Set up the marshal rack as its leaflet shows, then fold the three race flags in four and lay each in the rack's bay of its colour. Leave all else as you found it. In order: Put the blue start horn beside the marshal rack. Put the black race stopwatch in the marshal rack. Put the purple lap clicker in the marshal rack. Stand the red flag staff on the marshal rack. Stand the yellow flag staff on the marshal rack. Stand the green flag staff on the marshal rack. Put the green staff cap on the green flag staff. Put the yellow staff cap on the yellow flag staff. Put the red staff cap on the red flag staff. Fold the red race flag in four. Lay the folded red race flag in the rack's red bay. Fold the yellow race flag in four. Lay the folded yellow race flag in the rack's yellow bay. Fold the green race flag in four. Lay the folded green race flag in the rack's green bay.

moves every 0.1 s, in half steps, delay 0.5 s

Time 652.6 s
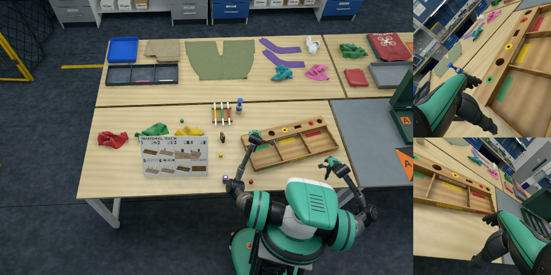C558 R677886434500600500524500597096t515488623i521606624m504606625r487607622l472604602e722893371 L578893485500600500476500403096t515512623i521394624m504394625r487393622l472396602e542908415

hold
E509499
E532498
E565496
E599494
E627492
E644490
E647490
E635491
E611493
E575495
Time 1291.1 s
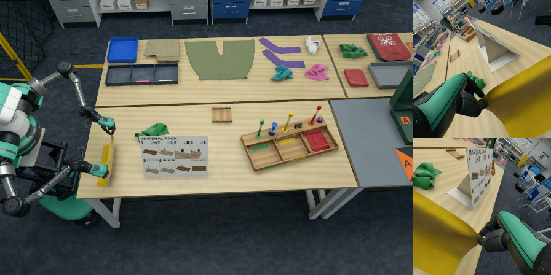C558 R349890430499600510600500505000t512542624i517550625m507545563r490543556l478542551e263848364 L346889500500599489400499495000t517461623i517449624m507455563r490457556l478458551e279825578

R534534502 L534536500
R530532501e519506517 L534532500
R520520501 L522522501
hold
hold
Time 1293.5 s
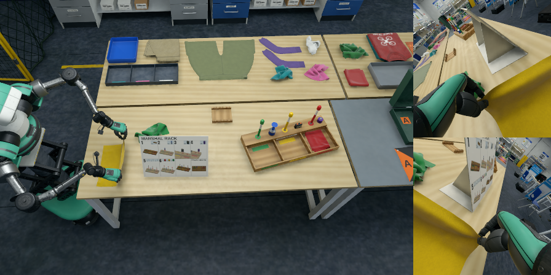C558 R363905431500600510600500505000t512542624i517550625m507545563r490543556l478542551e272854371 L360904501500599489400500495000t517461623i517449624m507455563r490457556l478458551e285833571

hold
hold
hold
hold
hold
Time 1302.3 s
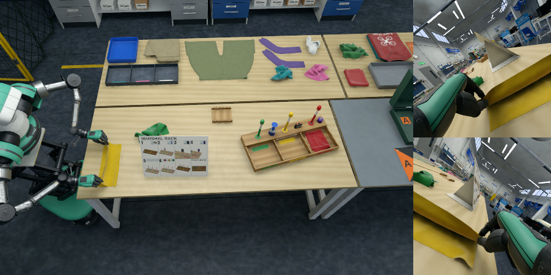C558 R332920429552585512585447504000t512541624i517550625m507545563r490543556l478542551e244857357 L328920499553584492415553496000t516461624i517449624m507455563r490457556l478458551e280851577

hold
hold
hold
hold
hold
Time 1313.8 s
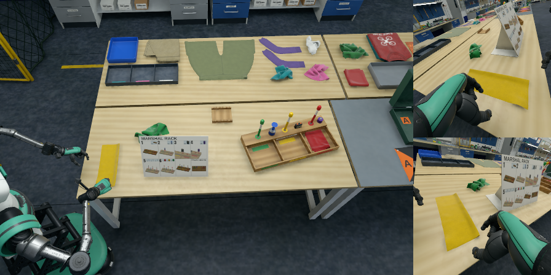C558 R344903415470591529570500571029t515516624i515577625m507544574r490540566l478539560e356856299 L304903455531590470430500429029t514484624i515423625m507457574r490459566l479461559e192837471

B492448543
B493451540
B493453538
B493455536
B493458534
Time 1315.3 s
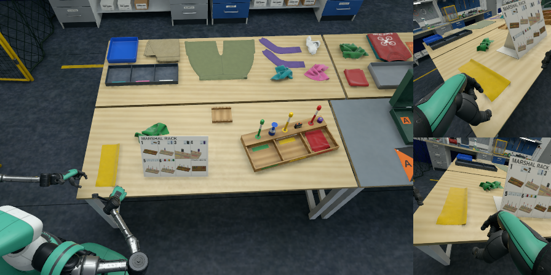C558 R364903401461591515536500593029t515516624i515577625m507544574r490540566l478539560e421856299 L312903421540590485464500407029t514484624i515423625m507457574r490459566l479461559e202837391

B501497504
B506493510
B514485522
B523476537
B531469550
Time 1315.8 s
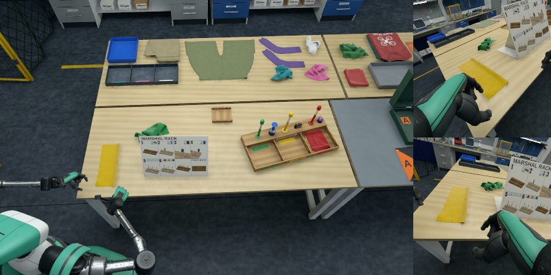C558 R367903399460591513531500595029t515516624i515577625m507544574r490540566l478539560e429856301 L314903417541590486469500405029t514484624i515423625m507457574r490459566l479461559e206837382

B537463559
B540459564
B541459564
B539461561
B534466554
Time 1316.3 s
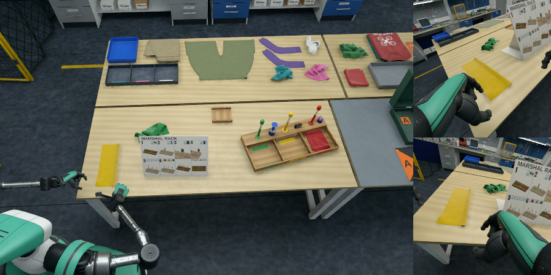C558 R366902406460591511526500597029t515516624i515577625m507544574r490540566l478539560e436856311 L313903420542590489474500403029t514484624i515423625m507457574r490459566l479461559e208837379

B527472545
B519480531
B509490516
hold
hold
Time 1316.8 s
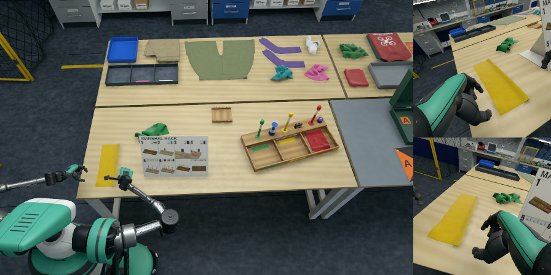C558 R367903431458591502504500600029t515516624i515577625m507544574r490540566l478539560e454856353 L312903433543590498496500400029t514484624i515423625m507457574r490459566l479461559e217837370

hold
hold
hold
hold
hold
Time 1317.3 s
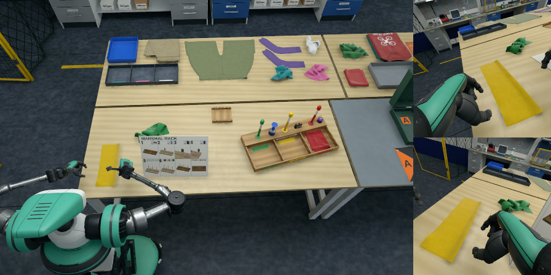C558 R365903442458591497495500600029t515516624i515577625m507544574r490540566l478539560e459856372 L310903439543590502505500400029t514484624i515423625m507457574r490459566l479461559e221837367

hold
hold
hold
R481518529 L515518529
R461538558502500500500 L527534557502500500500
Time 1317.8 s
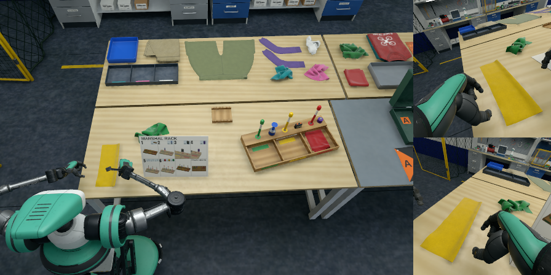C558 R365903442458591498495500600029t515516624i515577625m507544574r490540566l478539560e459856372 L310903439543590502505500400029t514484624i515423625m507457574r490459566l479461559e221837367

R448550574502498500500 L536548576
R450550574 L534548580504498500500
R450544572504500500500 L536546576e555520565
R453542566 L535542568504498500500
R462542546504500500500e453522530 L530542549504498500500
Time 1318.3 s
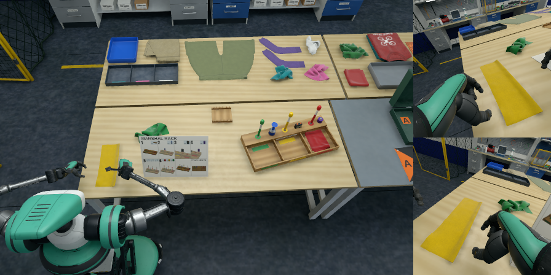C558 R364904443458591498495500600029t515516624i515577625m507544574r490540566l478539560e458858373 L310904440543590502505500400029t514484624i515423625m507457574r490459566l479461559e222838369

R473544525504500500500e467518514 L525544529504498500500
R477544511506500500500e476520507 L519544517
R480546507 L517544511504500500500
R488536505 L512534509
R496526504 L504526504
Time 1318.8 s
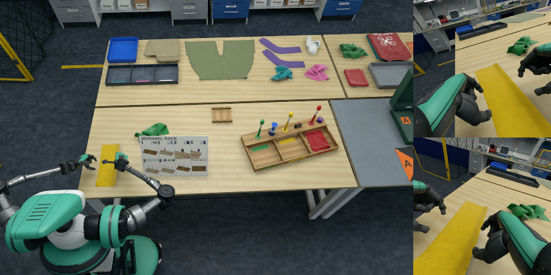C558 R351916461458591499494499600029t515516624i515577625m507544574r490540566l478539560e443868387 L319916459543590504505502400029t514484624i515423625m507457574r490459566l479461559e235843385

R500518500 L500518500
R500514500 L498514496
hold
L500510500
Rt499500501 L500510502
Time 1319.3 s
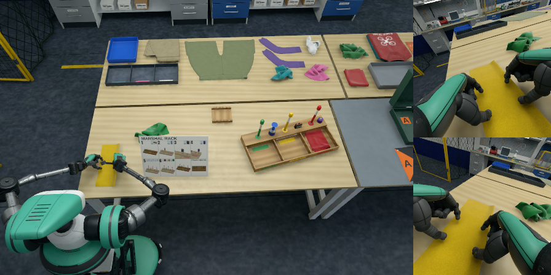C558 R346927465458591501493496600029t515516624i515577625m507544574r490540566l478539560e436873389 L324927464542590506505504400029t514484624i515423625m507457574r490459566l479461559e242850390

Lt499503501
Rt498500501
Rt499503500i500497500 Lt499498500i500503500
Rt500511499i501489499m500500498r500500498l501500498 Lt500493499i501507499m500500499r500500499l500500499
Rt501519497i502482497m500500497r500500497 Lt500488498i501511498m500500497r500500497l501500497
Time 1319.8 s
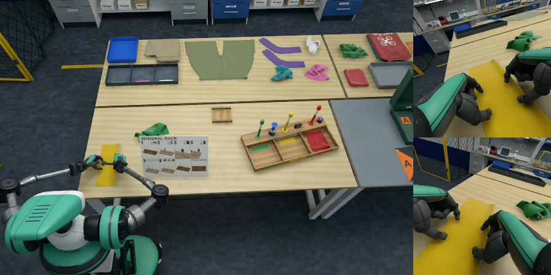C558 R346928466458591501493496600029t516517624i515577625m507544574r490540566l478539560e435873389 L324928464543590506506504400027t516482624i515423625m507457574r490459566l479461559e243852390

Ri502484497m500500497l501500497 Lt499500500i500499500m500500501r500500501l500500501
Rt499515497m500500497r500500497 Lt498501501i499498501l500500501
Rt498505499i500498500m500500497r500500497l500500498 Lt497504501i499496501
Rt497499501i499502502m500500497l500500498 Lt497504501
Rt497497502i499504502m500500497r500500497l500500498 Lt496504501
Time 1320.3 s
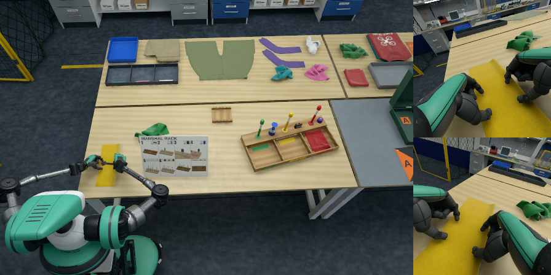C558 R346928465458591501493496600023t516519624i516570625m507544573r490540565l479539559e435873389 L324929464543590506506504400023t516480624i515428625m507457573r490459565l479461559e243851390

Rt497496502m500500497r500501498l500501498
R502506500i499502501 Lt496501500i500502500
Rt497494502i499504501m500500501r500501501l500500501 Lt498497500i501504500m500500499r500500499
Rt497491502i499507501r500500504l500499504 Lt498491498i501509498m500500497r500500497l500499498
Rt497488502i499510501m500497505 Lt499486497i502513497l501500497
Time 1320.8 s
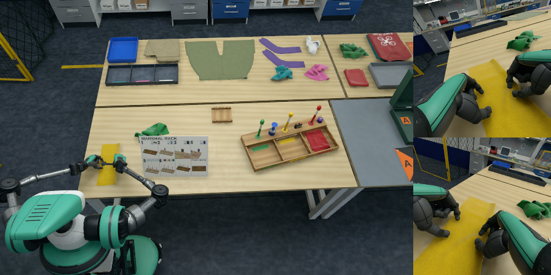C558 R346929465458591501493496600002t518535622i517560624m507544568r490540561l479540555e435874389 L324929464543590506506504400021t517477624i515427625m507457574r490460566l479461559e243852390

Rt497487502m500498505r500500502l500500503 Lt497502500i499498500m500500501r500500501l500500501
Rt496486501i499507500r500500502l500500502 Li499493502l500500502
Rt495485501r500500502 Lt496512502l500500502
Rt495485501i500504500m499501501 Lt496512502
Rt495486501i500500501m499502502r500500502 Lt496512502
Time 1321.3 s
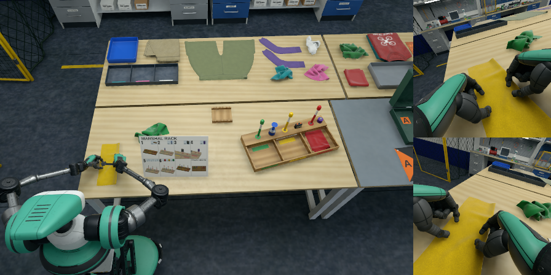C558 R346929466457590502494495600005t518534623i516565625m507544568r490541562l479539556e435874389 L324929464543590506506504400014t517474624i516433624m507457573r490459564l479461558e243852390

Rt494487501i500498500 Lt496512502
Rt497499501i500496499m500501501 Lt495511502
Rt498508500i501491498m500500498r500500498l501500498 Lt495511501
Rt499514498i501487497m500500497r500500497
Ri501489498m500500497l501500497 Lt495509501
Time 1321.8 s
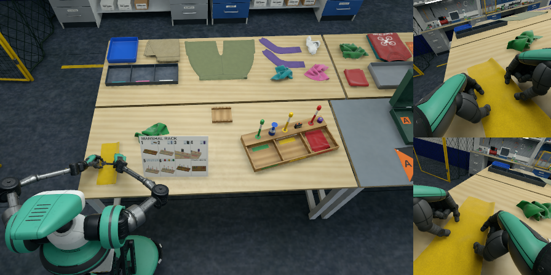C558 R346929466457590501494495600018t517525623i515574625m506542573r490541565l478539559e435874389 L324929465543590507506505400016t517474623i515429625m507457574r490459566l479461560e243852390

Rt497494501i499506502m500500502r500500502l500500502 Lt495508500
Rt496487502m500500502r500500502l500500502 Lt494508500
Rt496483503m500500502 Lt494507500
Rt495484502i499506500m500500502r500500501l500500501
Rt495484502 Lt494506500
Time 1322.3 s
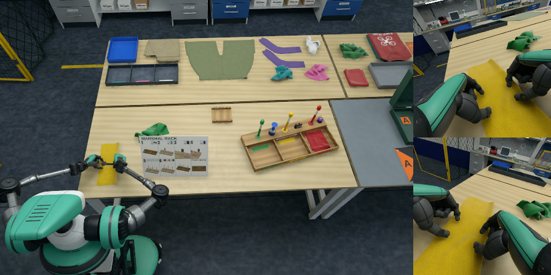C558 R346929465458591501493496600007t518531623i516563623m506543571r490541564l479539557e435874389 L324928464543590507506505400021t516479625i515429626m507457574r490459566l479461560e243852390

Rt495485502i500502500m500500501
Rt495486501i500499500 Lt494505500
Ri500499500
Rt494488501
Lt493505500
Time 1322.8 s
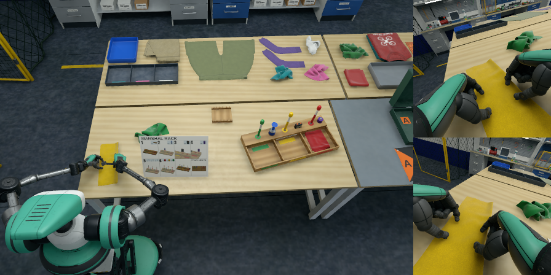C558 R346929466457590502494495600016t517527624i515571625m506543574r490540566l479539559e435874389 L324928465543590506506504400022t516479625i515429626m507457574r490459566l479461560e243852390

Rt494489501 Lt493504500
R500502496 L498500496
R500494498t494488500i500501500 L500492498t493505500i500499500
R502494506498496500500t494490500 L500492502498496502500
R503496514496494500500i500501500 L502496508496492500500t498503500i500498500
R503498518494492500500t502505499i500501500 L502498510494490500500t504498500
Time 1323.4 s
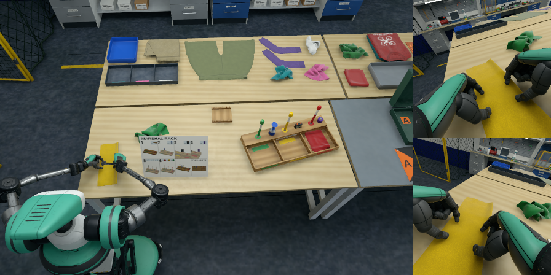C558 R346928466457590501494495600021t516522625i515572625m506543574r490540566l479539559e435874389 L324928465543590506506504400022t516479624i515429626m507457574r490459566l479461560e243852390

R503498516494490500500t505509499 L502500510494492500500t506496500
R502504510t505509499 L500504506
R500510504t503510499i501489498m500500499r500500499l500500499 L500512502500498500500
R500514498t502519496i502477494m500500497r500500497l500500497 L500514500e506504502
R500512498t502522494i503474492 L500512500
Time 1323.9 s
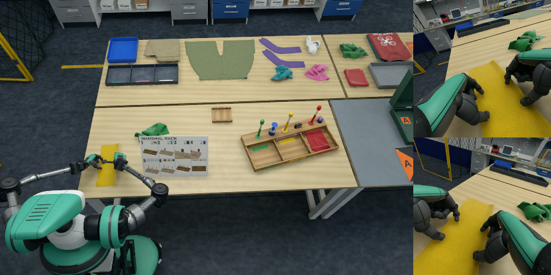C558 R346928467458591498491498600033t510510625i515573625m506543574r490540566l479539559e435872390 L324927465542590506509502400027t509484624i515427626m507457574r490459566l479461560e243851391

Rt501514497i502487497m500500497r500500497 L500512500
Rt499488503i498519505m500500502r500500502l500500502
Rt498479505i497524506l500500502 L500512500
Rt498476505
Rt497481502i498512501l500500501
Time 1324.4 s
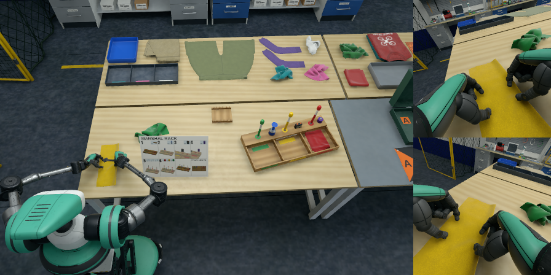C558 R346929469458591494487500599006t516529622i516557622m506543572r490540564l479539558e433871392 L324929466542590506512500401023t515480624i515427626m507457574r490459566l479461560e245851392

Rt496485501i499508501
hold
Ri500504501 Lt498499500i499500500
Rt495495500
Rt495497499
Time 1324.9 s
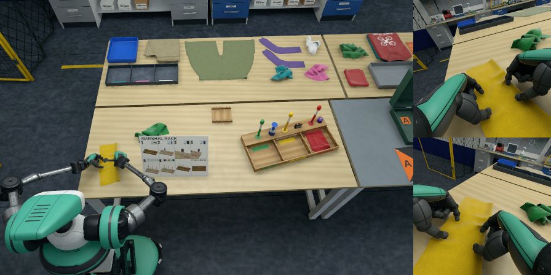C558 R346929469458590495487500599020t517522625i515570625m506543574r490540565l479539559e433871392 L324929466542590506512500401023t516480624i515427625m507457574r490459566l479461560e245851392

R502510496t495498499
R504510492t495500499i499502500
R506512490t495501500
R506510490t495501500i499499500
R506504494t495501500 L498504500
R506496496t495500500i499497500 L498494500
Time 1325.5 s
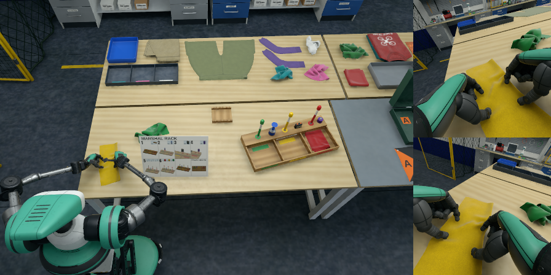C558 R346929469458590495487500599030t516514625i515575626m506543574r490540566l478539559e433871392 L324929466543590506512500401023t515480624i515427625m507457574r490459566l479461560e245851392

R504482500t496501500i500497500 L498480500t498500500
R502470500t498498500i500500499 L500470498t499503500i500497500
R498472498t503499500i501501500 L500476496t501504500
Rt504499500
L500498500
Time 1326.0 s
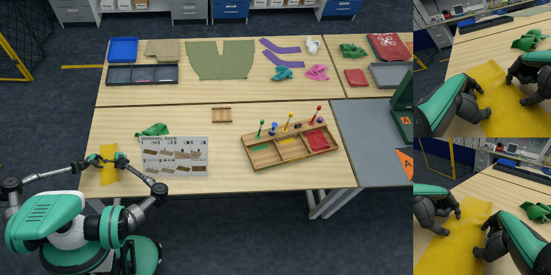C558 R347928467458590495487500599027t514518624i514576626m506543574r490540566l478539559e434871391 L324929466542590505512500401023t515479624i515427625m507457574r490459566l479461560e245851392

hold
hold
hold
hold
R500502506500494500500 L500502496500494500500
